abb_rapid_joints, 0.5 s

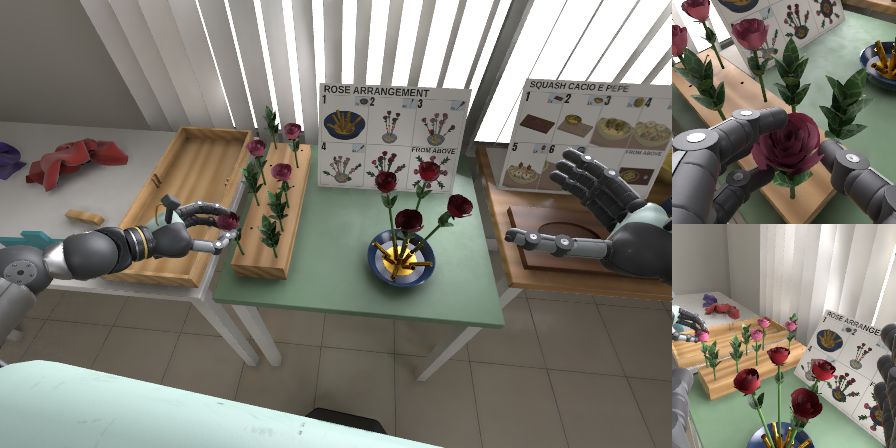R joints -9 38 33 132 -64 19 141, 461 -216 408, 54 84 -7, 84 -52 14, 126, tips 0 -75 145, 23 74 147, 0 74 147, -23 74 147. L joints -34 47 27 123 -43 -1 128, 476 324 204, 73 -51 -46, -63 -76 -16, 45, tips 0 33 145, 23 -7 146, 0 -29 147, -23 -13 147. Torso joints 780. Base. Camera 125 14 739, 59 11 -80, 18 -98 0
T_ROB_R: MoveAbsJ [-9.2,37.6,33.4,131.7,-63.8,19.5,141.4], vmax, fine, tool0;
T_ROB_R: g_MoveTo 126.1;
T_ROB_R: Set_thumb [0.0,-75.3,145.1];
T_ROB_R: Set_index [23.0,73.6,146.7];
T_ROB_R: Set_middle [0.0,73.6,146.7];
T_ROB_R: Set_ring [-23.0,73.6,146.7];
T_ROB_L: MoveAbsJ [-33.9,47.1,26.6,123.4,-42.9,-1.2,128.2], vmax, fine, tool0;
T_ROB_L: g_MoveTo 45.0;
T_ROB_L: Set_thumb [0.0,33.3,145.0];
T_ROB_L: Set_index [23.0,-7.0,146.1];
T_ROB_L: Set_middle [0.0,-29.4,146.5];
T_ROB_L: Set_ring [-23.0,-12.8,146.9];
Set_torso [780.5];
Set_base [0.0,0.0,0.0];

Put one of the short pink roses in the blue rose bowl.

T_ROB_L: MoveAbsJ [-34.2,48.6,30.6,126.5,-45.2,-1.6,133.1], vmax, fine, tool0;
T_ROB_L: g_MoveTo 30.2;
T_ROB_L: Set_thumb [0.0,27.1,144.0];
T_ROB_L: Set_index [23.0,-5.7,145.7];
T_ROB_L: Set_middle [0.0,-24.6,145.6];
T_ROB_L: Set_ring [-23.0,-8.1,145.1];
